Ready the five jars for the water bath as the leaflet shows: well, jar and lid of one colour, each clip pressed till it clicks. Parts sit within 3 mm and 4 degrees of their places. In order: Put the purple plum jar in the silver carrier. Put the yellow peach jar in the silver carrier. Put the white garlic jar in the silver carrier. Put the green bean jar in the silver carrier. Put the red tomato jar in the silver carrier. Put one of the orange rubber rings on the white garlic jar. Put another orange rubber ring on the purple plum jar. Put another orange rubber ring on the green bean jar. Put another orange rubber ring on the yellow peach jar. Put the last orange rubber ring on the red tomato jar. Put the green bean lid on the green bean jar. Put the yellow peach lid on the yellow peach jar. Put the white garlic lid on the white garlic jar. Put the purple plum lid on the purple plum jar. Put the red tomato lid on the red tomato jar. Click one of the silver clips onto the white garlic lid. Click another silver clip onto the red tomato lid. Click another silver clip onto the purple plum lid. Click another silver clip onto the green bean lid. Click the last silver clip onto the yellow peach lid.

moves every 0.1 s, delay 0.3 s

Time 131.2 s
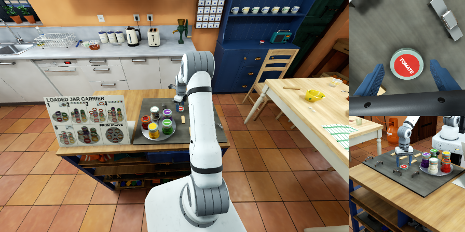C547 R509663425500600500549500587075e516548352

hold
R500499499500500500476
hold
R500500500
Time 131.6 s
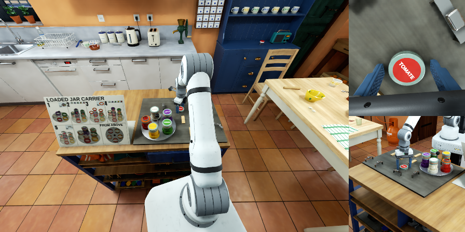C547 R509667425500600500549500587075e516550353

hold
hold
hold
hold
R500500500500500500492
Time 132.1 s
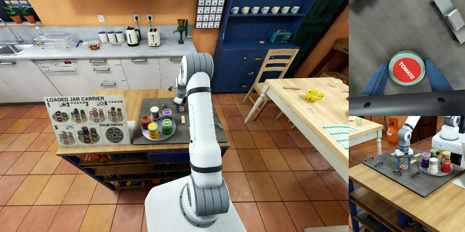C547 R509667425500600500549500587058e516550353

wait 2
R500499500
R500492500
R499483499
R496472497
R492466494
R489470493
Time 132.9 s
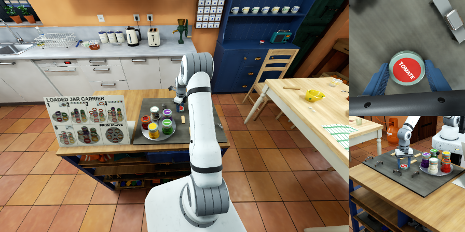C547 R509665425500600500549500587058e516549352

R489481493
R493492496
hold
hold
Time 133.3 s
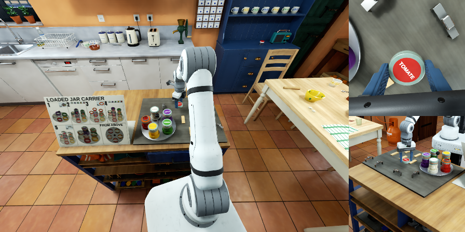C547 R505653423500600500549500587058e515543347

hold
R497491497
R491482494
R481474488
R473472482
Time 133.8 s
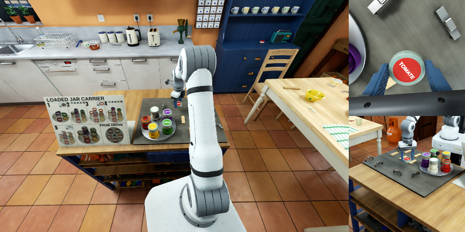C547 R504652422500600500549500587058e514542345

R467472478
R463473476
R461474475
R461475475
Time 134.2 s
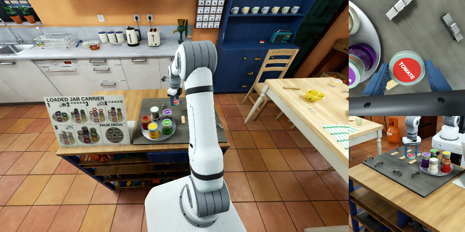C547 R497642417500600500549500587058e511537339

R461476475
R461477475
R460479474
R459484473
